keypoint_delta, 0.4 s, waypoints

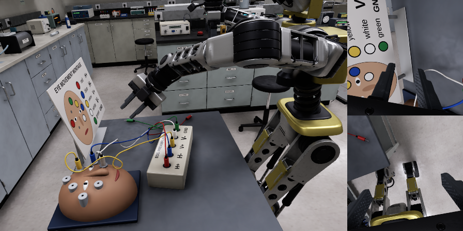R 147 210 1003, 0 100 0, 6 0 100, 110. L -164 353 700, -72 69 6, 65 70 -30, 32. Base. Camera 487, -2 48 88, 100 5 0

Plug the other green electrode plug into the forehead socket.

R500500500 L503517562494496484520518535 B500500500
